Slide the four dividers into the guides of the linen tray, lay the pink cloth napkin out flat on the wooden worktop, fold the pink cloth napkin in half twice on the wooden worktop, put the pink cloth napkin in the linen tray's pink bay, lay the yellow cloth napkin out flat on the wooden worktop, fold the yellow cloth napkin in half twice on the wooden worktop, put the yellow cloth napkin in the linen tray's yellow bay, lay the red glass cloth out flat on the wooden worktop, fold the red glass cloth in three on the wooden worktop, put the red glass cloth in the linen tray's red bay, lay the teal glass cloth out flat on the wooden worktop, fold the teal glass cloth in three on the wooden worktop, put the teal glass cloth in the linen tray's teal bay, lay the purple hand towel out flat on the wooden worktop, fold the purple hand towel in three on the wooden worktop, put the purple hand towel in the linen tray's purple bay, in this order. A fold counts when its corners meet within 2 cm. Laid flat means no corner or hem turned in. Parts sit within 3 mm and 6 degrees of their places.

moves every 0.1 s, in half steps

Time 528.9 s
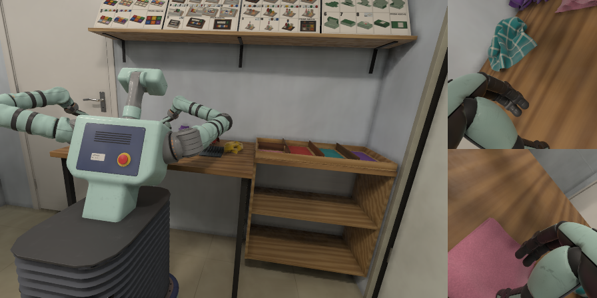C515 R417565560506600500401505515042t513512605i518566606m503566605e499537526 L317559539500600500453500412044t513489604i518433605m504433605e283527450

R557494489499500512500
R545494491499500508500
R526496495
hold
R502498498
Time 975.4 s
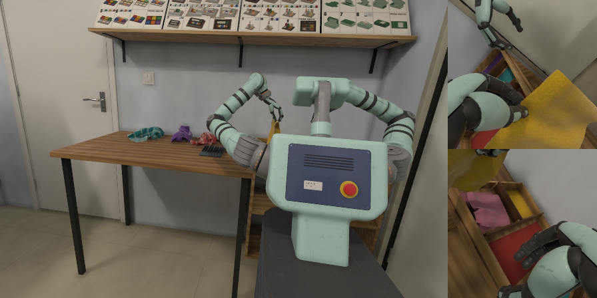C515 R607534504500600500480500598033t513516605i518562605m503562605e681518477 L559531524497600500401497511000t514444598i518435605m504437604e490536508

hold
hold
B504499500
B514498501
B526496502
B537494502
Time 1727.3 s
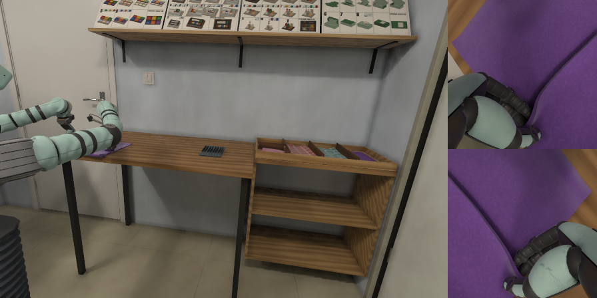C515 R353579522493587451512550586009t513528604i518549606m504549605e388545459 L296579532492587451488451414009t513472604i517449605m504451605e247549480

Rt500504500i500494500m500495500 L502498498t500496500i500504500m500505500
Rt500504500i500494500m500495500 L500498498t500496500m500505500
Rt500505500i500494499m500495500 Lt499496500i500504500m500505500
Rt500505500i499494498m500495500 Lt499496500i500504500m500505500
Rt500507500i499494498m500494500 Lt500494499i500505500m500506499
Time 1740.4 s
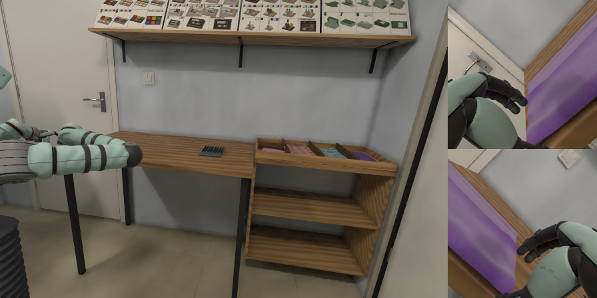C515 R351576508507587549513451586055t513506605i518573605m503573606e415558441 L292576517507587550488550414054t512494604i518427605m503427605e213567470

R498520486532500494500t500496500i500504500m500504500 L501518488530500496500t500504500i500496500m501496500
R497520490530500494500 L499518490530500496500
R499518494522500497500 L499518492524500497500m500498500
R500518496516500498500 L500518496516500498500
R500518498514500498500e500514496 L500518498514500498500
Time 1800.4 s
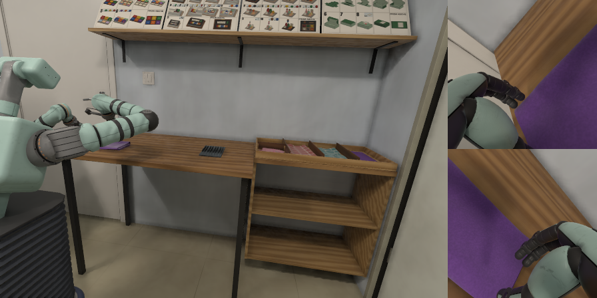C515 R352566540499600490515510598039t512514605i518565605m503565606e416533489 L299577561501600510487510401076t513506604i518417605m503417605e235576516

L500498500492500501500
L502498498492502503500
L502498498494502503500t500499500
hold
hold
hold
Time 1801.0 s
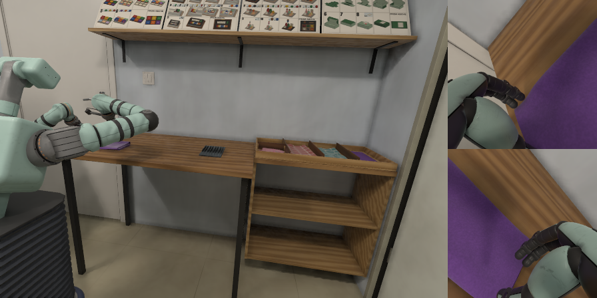C515 R352566540499600490515510598039t512514605i518565605m503565606e416533489 L299577561500600505486505401075t513505604i518417605m503417605e236575517

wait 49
Lm500499500
L500494496506500499500
L499490494512498499500t500501500
L497490494514498496500
L498492496514500496500i500499500e501522492
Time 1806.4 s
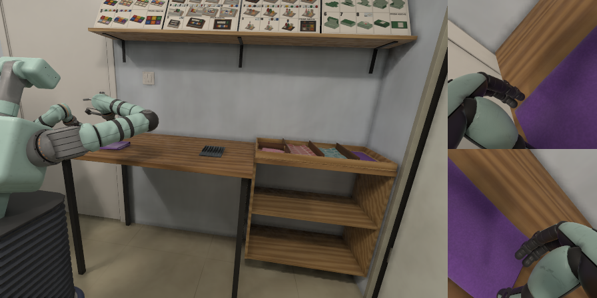C515 R352566540499600490515510598039t512514605i518565605m503565606e416533489 L299576561502599513487513402076t513505604i518417605m503416605e235576516

L500494496514500498500
L499492494512500499500
L499486494508500499500i500501500
L500482496t500499500
L500478498498502500500m500501500
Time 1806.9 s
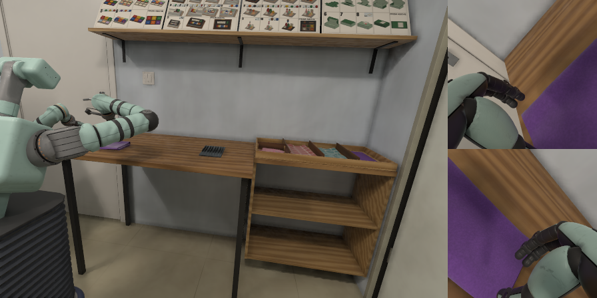C515 R352566540499600490515510598039t512514605i518565605m503565606e416533489 L299574560503598520487520403076t513505604i518417606m503416605e234578515

L500476498496502500500
L500476496496500500500t500495501i500503500m500502500
L500480496496500500500t500499500i500501500m500501500
L500486496
L500492498498500500500
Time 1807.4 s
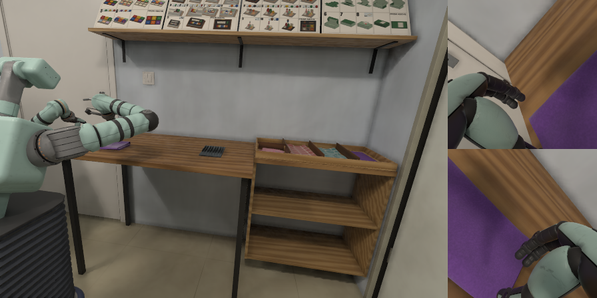C515 R352566540499600490515510598039t512514605i518565605m503565606e416533489 L299570560502599517486517402072t513503605i518418606m503418605e235574517

hold
hold
B499500500
B492500500
B479500500
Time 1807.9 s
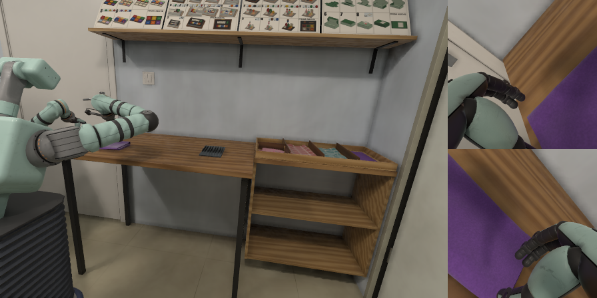C515 R352566538499599490515510598039t512514605i518565605m503565606e416533487 L298570559502599516486516402073t513504604i518418606m503418605e235573516

B465499500
B453499500
B445499500
B443500500
B445500500
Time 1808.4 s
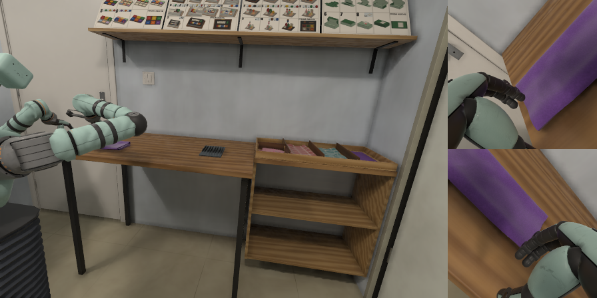C515 R348565509499600491515510598039t512514605i518565605m503565606e413533462 L295569530502599517486517402073t513504604i518418606m503418605e231573490

B451499499
B460499499
B473500500
B488500500
R498500504500500500500
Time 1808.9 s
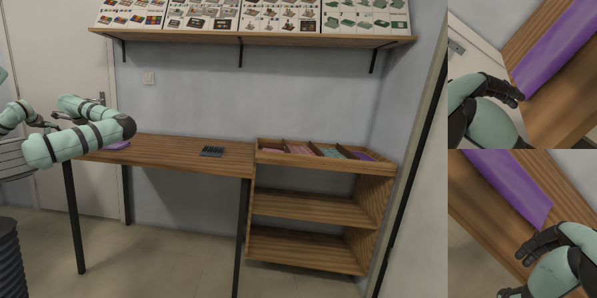C515 R346565494499600491515510598039t512514605i518565605m503565606e410534444 L293569515502599516486517402073t513504604i518418606m503418605e230574472

hold
hold
hold
hold
hold
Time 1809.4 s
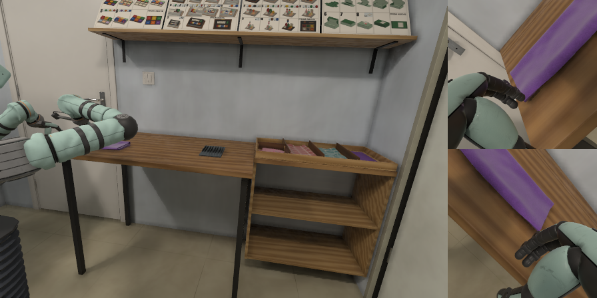C515 R347565494499600491515509598039t512514605i518565605m503565606e410533444 L293569515502599516486517402073t513504604i518418606m503418605e229573473

hold
hold
hold
hold
hold
hold
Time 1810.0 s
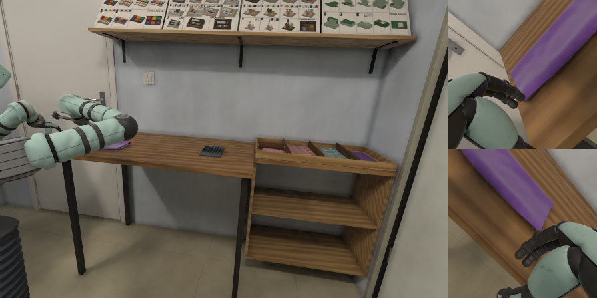C515 R347565495499600491515510598039t512514605i518565605m503565606e410533444 L293570516502599516486516402073t513504604i518418606m503418605e229573473

hold
hold
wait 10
R500500518t500499500i500501500m500501500 L505496509496500500500t500499500i500501500m500501500
R503502540t500498500i500502500m500502500 L511496521492500501500t500495501i500502500m500502500
R505504556502500500500t501497500i500503500m500503500 L516496530488500501500t500498500
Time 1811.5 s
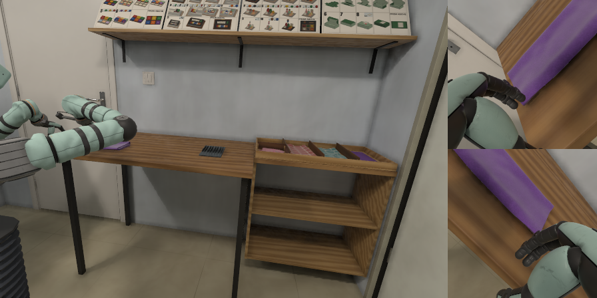C515 R347566501499600490515510598041t512512605i518566605m503567606e409535445 L295570519502599512486512402069t513501605i518420606m503419605e231572473

R506504566i500502500m500502500 L518494536486500502500t500498500m500501500
R507504572504500500500t500497500i500503500m500503500 L519492540486500502500t500495500i500503500m500502500
R509504575t500498500 L519494542484500504500t500497500i500504500m500505500
R509504575504500500500t500496500i500504500m500503500 L519494542484500504500t500497500i500504500m500505500
R507506572 L519496542486500502500t500497500i500504500m500505500
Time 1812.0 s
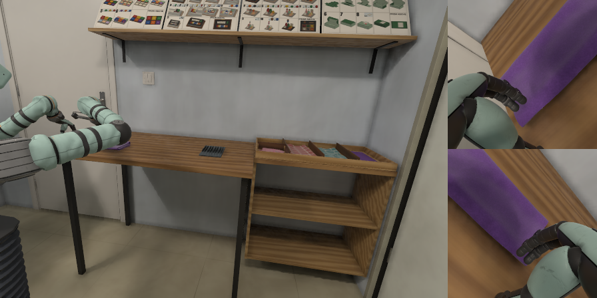C515 R349568522499600491515509599050t513508605i518571605m503571606e401540452 L300569531498600496486496401060t513497605i518424606m503424605e242565477

R505510562 L513502541492500501500t500497500i500504500m500504500
R506514552502500500500 L508510535496500500500t500499500i500499500m500501500
R505516540500500500500 L505514528t500497500i500502500m500502500
R501518528 L503518522t500500499
R502518514 L501520512t500499500i500501500
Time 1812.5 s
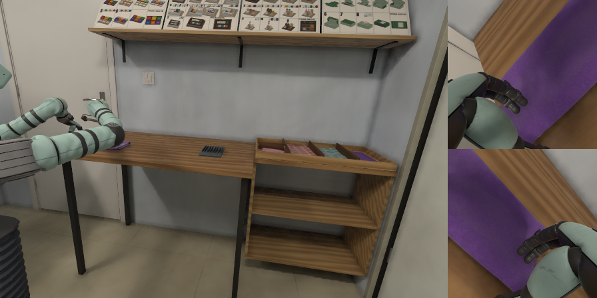C515 R351573534499600490514510598052t513507605i518572605m503571606e392544456 L302573540498600492486492401054t513494604i518427606m503428605e249562478

R500518504 L500518504500500500500t500493500i500505500m500503500
R500514500 L500514498t500499500i500501500m500501500
R500510498 L500510496
R498504498 Lm500499500
Li500499500
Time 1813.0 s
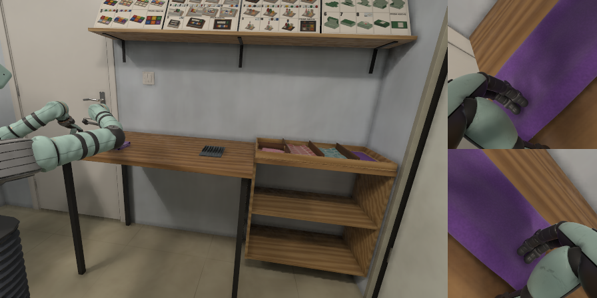C515 R351577535499600491515509599052t513507605i518572605m503571606e392546456 L302577540498600492486491401051t513493604i518429606m503429605e249564477

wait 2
R500498496 L500498498
hold
L500498496
R500498498 L498500496
R500500498
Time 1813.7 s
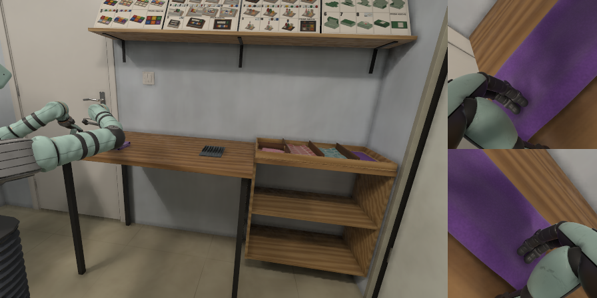C515 R351577535499600491515509599052t513507605i518572605m503571606e392546456 L302577540498600492486492401052t513493604i518429606m503428605e249565477

hold
R500500496 L500498496
Rm500501499 L500500496
hold
R500498498
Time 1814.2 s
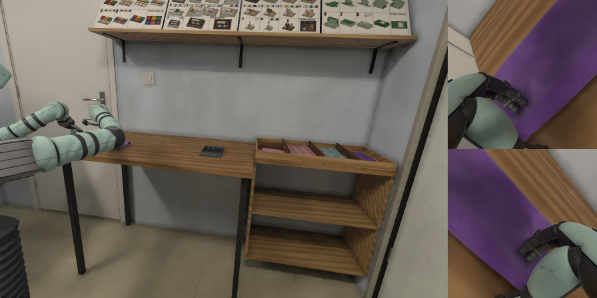C515 R351578535499600491515509599053t513507605i518572605m503572605e393547456 L302578540498600492486492401052t513493604i518428606m503428605e248565477

Lm500499500
hold
Li500499499
hold
Rm501501501
R500498496 L500498498
hold
R499498494 L499498492i499500501
R496498486 L498498484
R495498478 L496498480
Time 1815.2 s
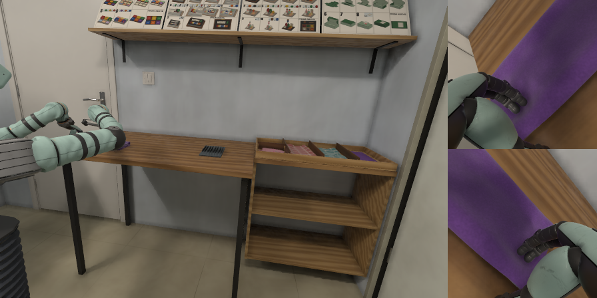C515 R351578533499600491515509599053t513507605i518572605m504573606e393547456 L302578539498600492486492401054t513493604i517427605m503427605e248566477

R497498476m499499500 L495496478
R499498478i500499500 L497498478i500501500m500501501
R497498478 L497498478
R497498478 L497498478m500502500
R497498478 L495498478i501502500
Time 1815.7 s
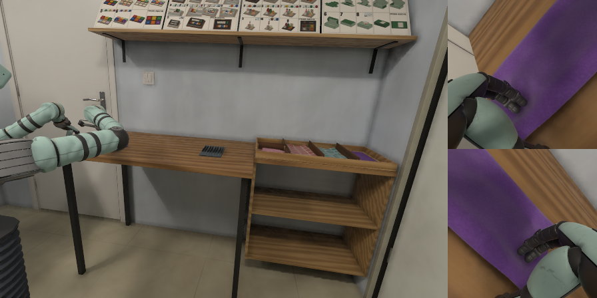C515 R350578528499600492515508599053t513507605i518572605m503573606e397547454 L301578534498600492486492401053t513493604i517427605m503427606e245568476

R495498478m500498500 L495498478
R495498478 L497498478
R497498478m500498499 L498498480
R497498478 L498498480
R497498478 L495498478
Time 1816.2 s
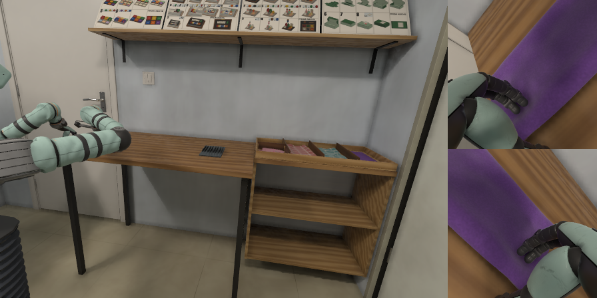C515 R349578522499600492515508599052t513507605i518572605m503571605e400546452 L301578529498600492486492401052t513493604i518428605m503428605e243570476

R497498478 L495498478
R495498478 L495498478
R495498478m500500501 L497498478
R497498478 L497498478
R497498478 L497498478i499500500
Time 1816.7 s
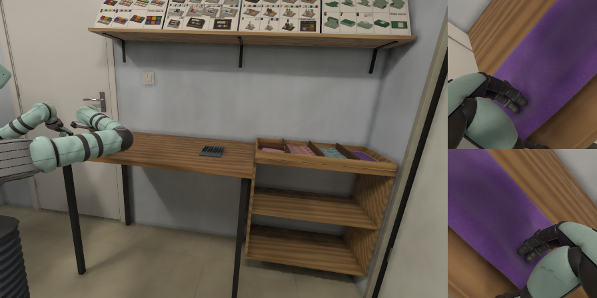C515 R348578517499600492515508599053t513507605i518572605m503572605e403546451 L300578523498600492486492401052t513493604i518428605m503428605e240571475

R497498478 L497498478
R497498478 L496498480
R498498484 L496498484
R497498492
L500498496
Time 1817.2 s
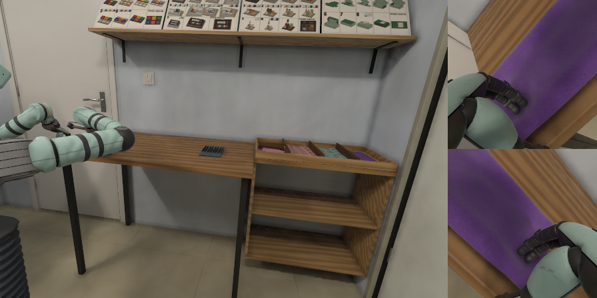C515 R348578513499600492515508599053t513507605i518572605m503572605e405545449 L299578520498600492486492401052t513493604i517428605m503428605e237571475

hold
Li501501500m501501500
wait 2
R499500494504500500500 L499500494504500500500
R499502488510500499500 L499502488510500497500
R498502484514498498500m501500500 L496502484516502496500
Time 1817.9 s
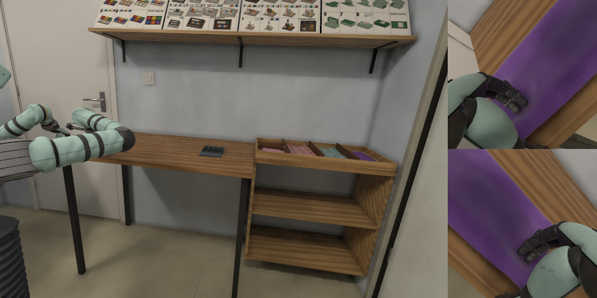C515 R348579512500600495515505599053t513507605i518572605m503572605e406546449 L299579519499600496486496401052t513493604i518428605m504428605e236572474

R498502482518500498500 L496502482518502498500m499500501
R498504482520500498500 L496504480520500498500
R498506480520500498500 L498506482520500496500
R498506480522500497500 L498504482520500496500i499500500m500501500
R498506482522500497500m499500500 L498504482522500497500
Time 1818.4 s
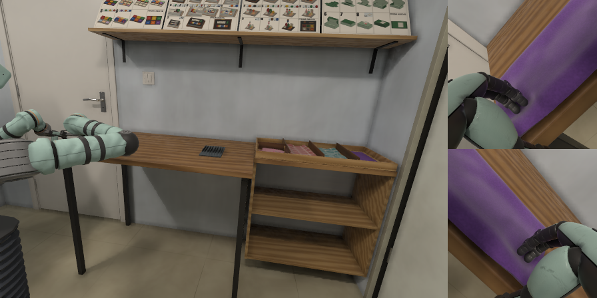C515 R347580509502599512514488598053t513507605i518572605m504572605e410549446 L298580516502599513485513402053t513493604i518428605m503427606e232579471

R498506484520500498500 L496506482522500497500m500502499
R498504486520500496500m499499500 L496506482520500498500
R498504486522500495500 L498504484520500498500
R498506484522500497500 L498504486522500497500
R498504484520500498500 L500506486522500497500
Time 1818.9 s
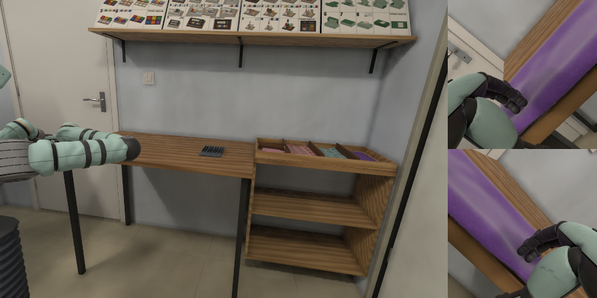C515 R347582505505594534513465593053t513507605i518572605m503573605e412553443 L298582512505594535486535407053t513493604i517428605m503428605e227585467

R498504486520500498500m500498500 L500506486522500495500
R499504488522500497500 L499506488520500496500i501501500
R499506488522500495500 L499504490520500498500
R497506490522500495500 L499504488522500497500m500502500
R499506490522500497500 L499506488522500497500
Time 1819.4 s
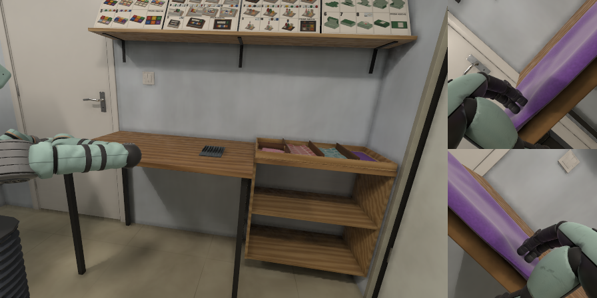C515 R347583503508585552512447584053t513507605i518572605m503572605e413559442 L298583510507585553488553416053t513493604i518428605m503428605e223589463

R499506490522500497500 L499506490522500497500
R497504492522500497500t500501500i500498501m500497500e498518498 L499504492522502497500t500499500m500501500
R497504494522500497500t500504500i500497500m500498500e498516498 L497504494522502495500t500495500i499503500m500502500
R500502496520500496500t500501500i500498500m500498500e498516498 L498502498522500495500t500498500i500502500
R500500500516500496500t500502500i500499500e498512498 L500498500518500498500t500496500i500503500
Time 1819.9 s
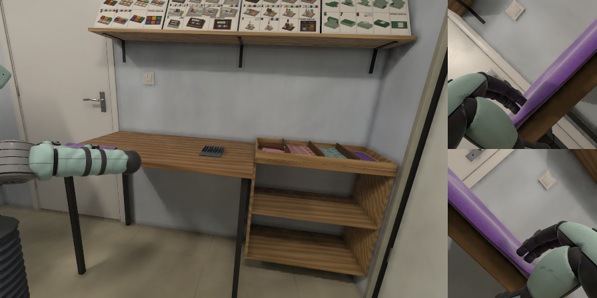C515 R346584502510573568510431572050t513509605i518571606m503571605e413565441 L297584509510572569490569429049t513490604i518429605m503428605e218590460

R500498502512500499500t500507500i500496500m500496500e498508498 L500498500512500499500t500501500i500501500m500502500
R500496500508500499500t500502500i500499500m500499500e498504500 Li500501500
Rt500499500e498500502 Lm500502500
hold
hold
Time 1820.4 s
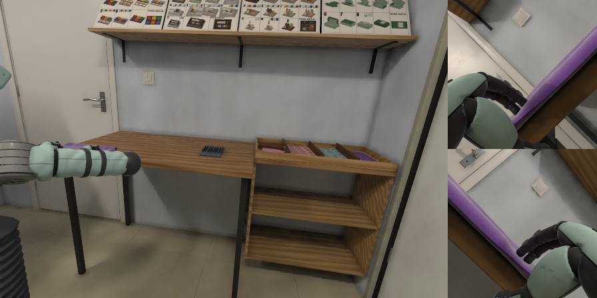C515 R346584503510568572509427568048t513510605i518570606m503570605e413566441 L297584509511568572490573433048t513491604i518430605m503430605e217590460

hold
hold
R500498500
hold
R500498500
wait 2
R498496500500502500500t500502500i500498500m500497500 L500496502t500497500i500503500m500504500
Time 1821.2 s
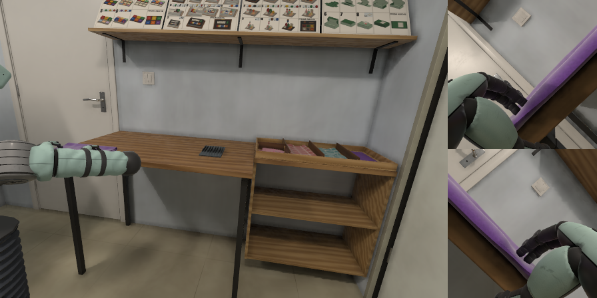C515 R347584503511568572509427568048t513510605i518570606m503570605e413566441 L297584509511568572490573433048t513491604i518430605m503430605e217590460

R498494500t500504500i500495500m500495500 L501494506502498500500t500498500i500502500m500501500
R500494502t500505500m500495500 L501492506t500493500i500504500m500502500
R500492502502500502500t500506500i500493500m500493500 L502492504502500500500t500496500i500504500m500504500
R498490502t500509500 L502490502t500492500i500509500m500510500
R498490502502500500500t500506500i500493500m500493500 L500490502502500500500t500498500i500502500m500501500
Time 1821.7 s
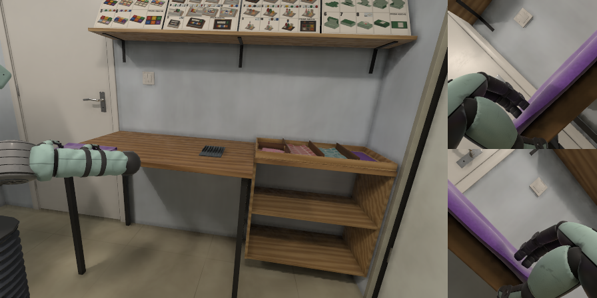C515 R346583504511568573510426567032t513518605i518562606m503562606e413566441 L298583511510567573490574434033t513484605i518438605m503437605e218589461

R500490500t500509500i500494500m500492500 L500490502t500494499i500504499m500501499
R500490500i500492500m500492500 L500490500t500498500i500504500m500504500
R500488500 L500488498t500493500i500510500m500511500
R500488498t500505499i500493499m500493499 L500488498t500497500i500504500m500504500
R500490496t500505499i500493499m500494499 L500488498t500496500i500505500m500505500
